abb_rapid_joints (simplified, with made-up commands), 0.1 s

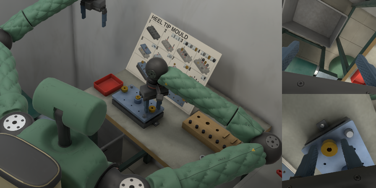R joints 89 35 -71 127 -79 105 36, 550 -39 73, -1 0 -100, -84 54 1, 45. L joints 95 57 -69 90 93 -115 34, 797 453 189, 0 0 -100, 0 -100 0, 110. Torso joints 447. Camera -594 -631 1283, 65 37 -66, 54 -84 6
T_ROB_R: MoveAbsJ [89.2,34.9,-71.3,127.1,-79.4,104.8,36.3], v10, fine, tool0;
T_ROB_R: g_MoveTo 45.3;
T_ROB_L: MoveAbsJ [95.2,56.6,-68.8,89.9,92.8,-115.2,34.4], v10, fine, tool0;
T_ROB_L: g_MoveTo 110.0;
Set_torso [446.6];

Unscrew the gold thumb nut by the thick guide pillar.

T_ROB_R: g_MoveTo 41.3;
